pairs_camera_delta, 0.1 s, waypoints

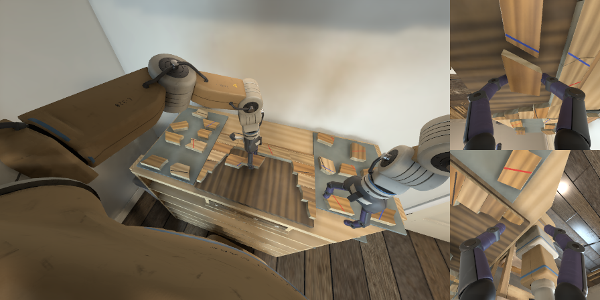R 350 180 466, 0 63 78, 32 74 -59, 68, tips 0 -43 146, 0 42 147. L 124 42 646, 20 66 72, 33 -74 59, 51, tips 0 33 146, 0 -34 146. Base. Camera 606, 0 -63 -78

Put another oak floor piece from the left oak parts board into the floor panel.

R: position x=-1 y=+0 z=+0 rotation rx=+0.2 ry=+0.0 rz=-0.8 grip=+1 thumb thumb_x=+0 thumb_y=-1 thumb_z=+0 index index_x=+0 index_y=+0 index_z=+0 | L: position x=-1 y=-1 z=+0 rotation rx=-0.4 ry=-0.2 rz=-0.8 grip=-15 thumb thumb_x=+0 thumb_y=-18 thumb_z=-5 index index_x=+0 index_y=+28 index_z=-8 | base forward=+0 left=+0 turn_left=+0.0
